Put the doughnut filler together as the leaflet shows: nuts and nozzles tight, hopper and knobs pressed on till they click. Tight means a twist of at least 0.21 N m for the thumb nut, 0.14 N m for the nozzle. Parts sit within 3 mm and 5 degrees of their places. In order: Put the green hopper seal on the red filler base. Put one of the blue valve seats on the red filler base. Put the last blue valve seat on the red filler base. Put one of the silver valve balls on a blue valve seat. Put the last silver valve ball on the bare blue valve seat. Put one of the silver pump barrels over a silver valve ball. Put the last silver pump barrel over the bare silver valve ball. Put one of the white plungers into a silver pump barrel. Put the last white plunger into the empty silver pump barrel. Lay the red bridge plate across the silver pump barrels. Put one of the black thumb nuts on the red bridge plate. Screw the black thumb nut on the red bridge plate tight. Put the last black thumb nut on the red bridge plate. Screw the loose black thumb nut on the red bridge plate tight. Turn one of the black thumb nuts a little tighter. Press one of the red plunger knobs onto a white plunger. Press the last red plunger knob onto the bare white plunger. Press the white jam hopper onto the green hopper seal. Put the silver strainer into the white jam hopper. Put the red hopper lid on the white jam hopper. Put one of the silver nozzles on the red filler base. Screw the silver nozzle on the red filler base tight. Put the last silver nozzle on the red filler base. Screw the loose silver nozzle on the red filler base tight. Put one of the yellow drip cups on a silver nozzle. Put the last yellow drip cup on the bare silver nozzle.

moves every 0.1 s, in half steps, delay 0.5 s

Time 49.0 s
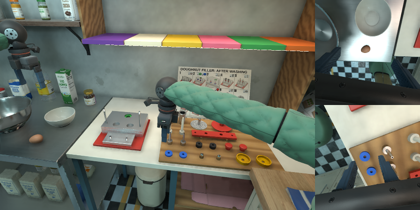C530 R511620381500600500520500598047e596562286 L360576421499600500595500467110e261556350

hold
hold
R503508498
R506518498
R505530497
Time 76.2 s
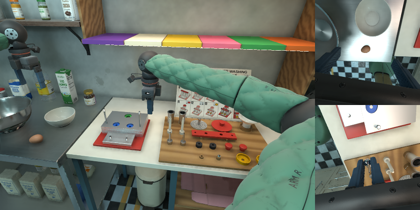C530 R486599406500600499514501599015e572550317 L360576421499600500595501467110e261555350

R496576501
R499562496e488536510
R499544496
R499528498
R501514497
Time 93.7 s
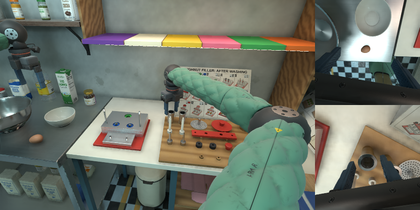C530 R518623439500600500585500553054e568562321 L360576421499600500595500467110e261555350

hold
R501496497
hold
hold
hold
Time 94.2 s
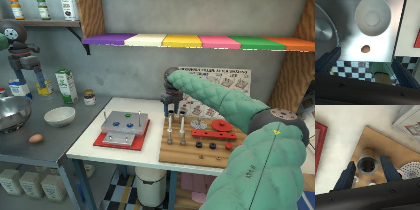C530 R518625439500600500585500553048e568563321 L360576421499600500595500467110e261555350

R501484497
R498472497
R486454493500506500500e487484513
R465446487500514500500e482478516 Le508498509
R434440486500522500500e470474524
R411448489500530500500
R399452495500534500500
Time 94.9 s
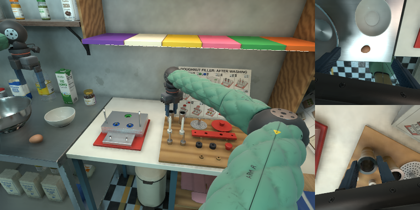C530 R518623439500600500585500553039e568562321 L360576421499600500595500467110e261555350

R395456497501534502500
R392466492501536502500e445490543
R396472484500536500500e445486541
R398474464500538500500
R407482446500536500500
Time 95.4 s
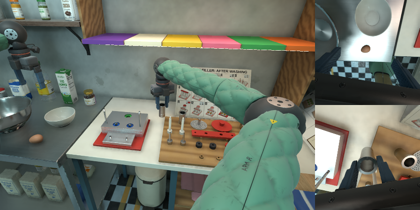C530 R501610437500600500594500534039e563555325 L360576421499600500595500467110e261556350

R427488433501532502500
R448498431499526503500e500504500
R468508437498520501500
R483514452500514500500
R492518469
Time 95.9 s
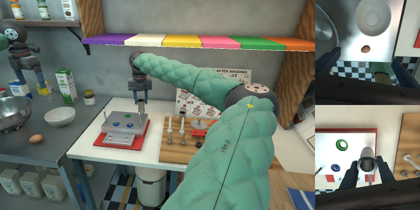C530 R474604430501600500600499502039e555551331 L360576421499600500595500467110e261555350

R496518483
R500510493498500501500
hold
hold
hold
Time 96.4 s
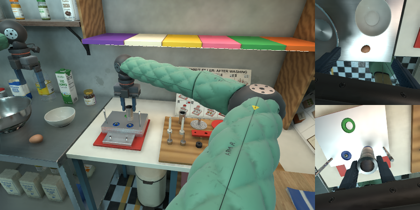C530 R465607417500600501599500486039e558552329 L360576421499600500595500467110e261555350

R499500496
R499508496
R501514497
R502516499
R501512497
R502506496
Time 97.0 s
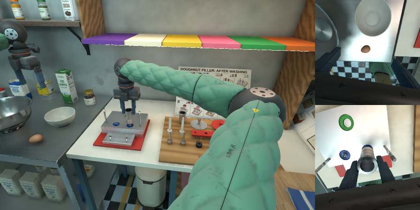C530 R465609417500600500599500486039e558553329 L360576421499600500595500467110e261555350

R502504496
R502504496
hold
hold
hold
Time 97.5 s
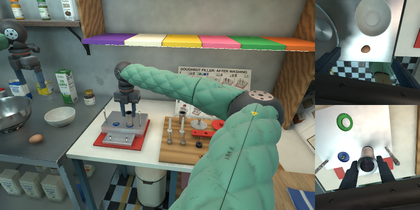C530 R465613417500600500599500486039e558556329 L360576421499600500595500467110e261555350

R501496497
R499498498
R499502498
R501504497500500500514
R502502496500500500510
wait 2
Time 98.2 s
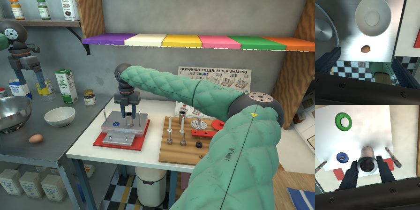C530 R465615416500600500599500486039e558557329 L360576421499600500595500467110e261555350

R501498497
hold
hold
hold
R501484497
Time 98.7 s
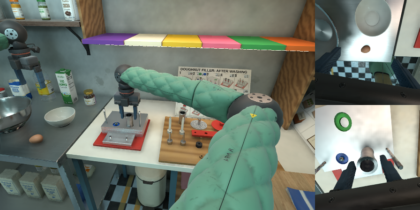C530 R465616416500600500599500486049e558557329 L360576421499600500595500467110e261555350

R501470497
R503448498e490480507
R509436499e494470502
R530432506
R558444515500500500504
R587462524
R604488528500500500503
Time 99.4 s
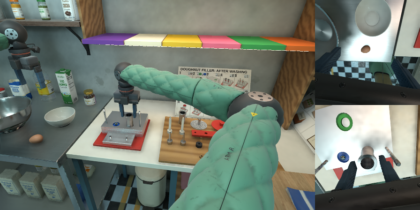C530 R465611416500600499599500486049e558555329 L360576421499600500595500467110e261555350

R611506528e526514481
R613512527e522512483
R608518527e517512486
R607524528
R605526529
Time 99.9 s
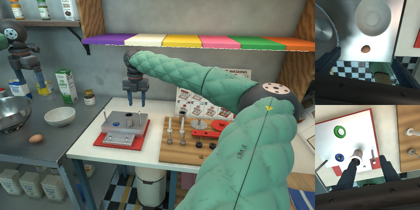C530 R481600421500600500599500486053e563550324 L360576421499600500595500467110e261555351

R606528527502500499505
R600530525
R595530524e500520500
R574526518500500500497e495516503
R556520513e491516508
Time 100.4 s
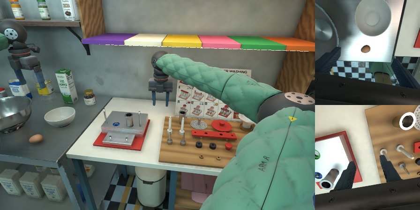C530 R509606430500600499599500486052e571553318 L360576421499600500595500467110e261555350

R537518509
R525514505
R513508501
hold
hold
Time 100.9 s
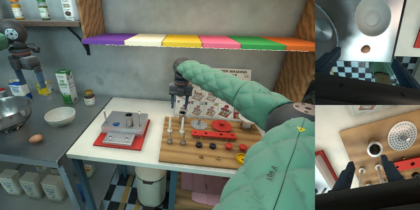C530 R530613436500600499599500486054e574557316 L360576421499600500595501467110e261555350

hold
hold
hold
R501508497
R501518497
R501530497
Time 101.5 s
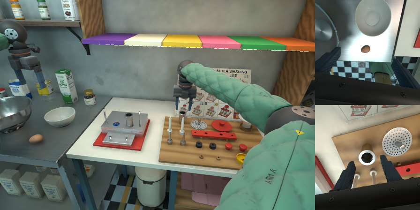C530 R533616437500600500599500486054e574558316 L360576421499600500595500467110e261555350

R500534500
R499530498
R501520497
R502510496
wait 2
R501496497501500502476
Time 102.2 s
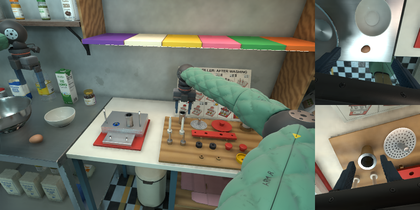C530 R533623437500600499599500486054e573562316 L360576421499600500595500467110e261555350

hold
hold
hold
hold
hold
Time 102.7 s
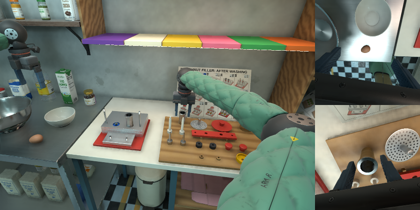C530 R533625437500600500599500486054e573563316 L360576421499600500595500467110e261555350

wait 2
R501484497e485494517
R497470495
R481450493
R463440491
R433438493
R407446494e460478538
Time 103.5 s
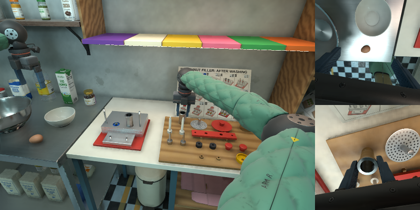C530 R533624437499600500599501486040e574562316 L360576421499600500595500467110e261555350

R391458497
R390468500
R388478504500500500500
R385482506e433500555
R385484503e431494555
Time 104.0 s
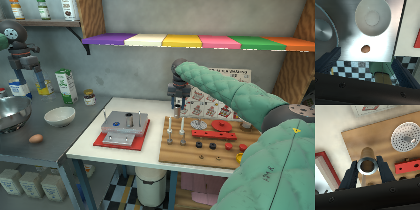C530 R520612436499600500599501486040e571556318 L360576421499600500595501467110e261555350

R384486497e434496548
R383490488e434506548
R385490482e436504544
R391492468
R398498454
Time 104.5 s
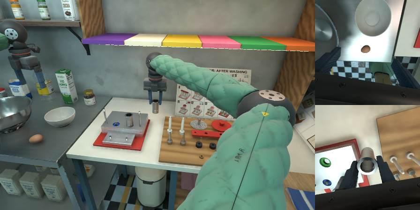C530 R491606437500600500599500486040e558553329 L360576421499600500595500467110e261555350

R409498445
R424502442e472508519
R442504445e482506512 Le507504507
R463504455
R479510468
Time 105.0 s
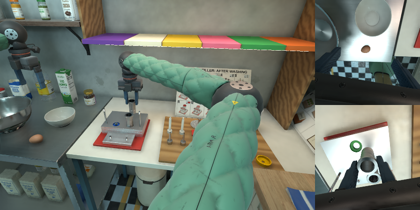C530 R462606431500600500599500486040e547552336 L360576421499600500595500467110e261555350

R490508485
R497506492
hold
hold
hold
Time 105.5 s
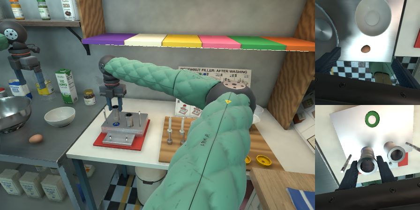C530 R448608420500600500599500486040e545553337 L360576421499600500595500467110e261555351

R501500497
R502508499
R502516499
R502518499
R502512496
R502506496
R502504496
